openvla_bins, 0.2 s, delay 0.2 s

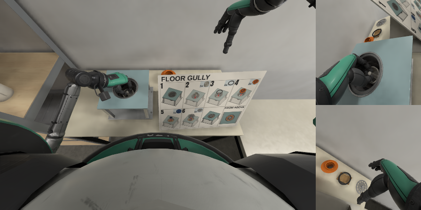R 239 -246 394, 0 43 90, 0 -90 43, 96, tips 15 -12 123, 21 106 124, 4 106 125, -13 107 122, -28 104 102. L -158 -68 537, 6 42 91, -71 66 -26, 4, tips 15 -36 125, 24 -58 126, 6 -54 125, -10 -43 56, -22 -42 51. Base. Head 0 62. Camera 572, 0 -43 -90

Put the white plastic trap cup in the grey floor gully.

128 128 128 128 128 128 255 128 128 128 128 128 128 128 128 128 128 128 128 128 128 128 128 128 128 128 128 128 52 128 131 128 128 124 127 128 122 128 128 127 130 128 128 130 128 128 128 128 128
